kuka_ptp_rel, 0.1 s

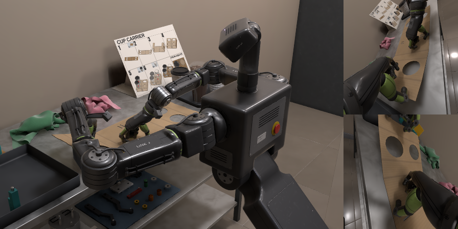R joints 86 13 -95 101 57 -59 50, 443 105 -1, 1 0 -100, 68 73 0, 30, tips 16 16 107, 16 79 108, 6 44 74, -10 40 66, -21 39 59. L joints 79 79 -71 107 107 -61 -29, 448 315 88, 8 -3 -100, -61 79 -7, 36, tips 15 -12 111, 15 -82 112, 6 -44 74, -10 -40 66, -21 -39 59. Torso joints 304. Base. Camera -650 1088 842, 61 -66 -44, -74 -67 0

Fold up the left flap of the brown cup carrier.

R: GRIP(32.2)
R: SET_index({index_x -1.0, index_y -2.0, index_z 0.1})
L: PTP_REL {A1 -0.79, A2 -0.05, A3 0.68, A4 -2.77, A5 4.71, A6 -3.39, A7 -8.29}
L: GRIP(35.9)
